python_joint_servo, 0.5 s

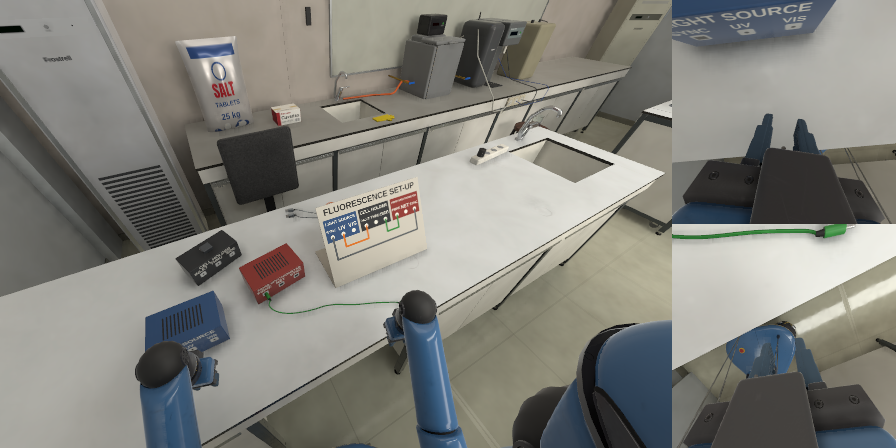R joints 7 -10 128 0 -111 -7, 373 -248 62, 11 -1 -99, 1 -100 1, 31. L joints 9 -12 133 0 -113 -9, 361 261 83, 14 2 -99, 0 -100 -2, 31. Torso joints 770. Base. Head -11 43. Camera 111 -16 801, 71 -14 -69, -20 -98 0
right.servo_j([0.116, -0.179, 2.228, 0.007, -1.939, -0.119])
right.gripper.move(0.031)
left.servo_j([0.163, -0.208, 2.321, 0.004, -1.967, -0.158])
left.gripper.move(0.031)
torso.move(0.770)
base.move(0.000, 0.000, 0.000)
head.move(-0.200, 0.759)

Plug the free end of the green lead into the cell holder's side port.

right.servo_j([0.119, -0.178, 2.228, 0.008, -1.939, -0.121])
left.servo_j([0.160, -0.208, 2.321, 0.003, -1.968, -0.156])
base.move(0.007, -0.011, -0.262)
